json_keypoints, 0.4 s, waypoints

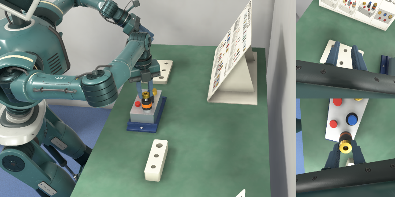R 432 -94 996, 1 1 -100, 97 24 1, 27. L 469 274 1032, 76 -8 -64, -11 -99 0, 28. Base. Camera 460 -1263 1799, -1 82 -58, 100 -4 -8
{"right": {"points": [431.7, -94.6, 1115.7, 409.6, -99.6, 995.5, 455.1, -88.4, 995.8]}, "left": {"points": [377.7, 283.9, 1109.2, 466.4, 250.4, 1031.8, 471.5, 298.2, 1032.0]}, "base": [0.0, 0.0, 0.000]}

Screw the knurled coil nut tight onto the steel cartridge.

{"right": {"points": [432.6, -95.0, 1111.0, 416.0, -98.6, 990.9, 450.5, -90.2, 991.2]}, "left": {"points": [378.0, 283.8, 1108.9, 466.7, 250.6, 1031.5, 471.8, 297.9, 1031.7]}}
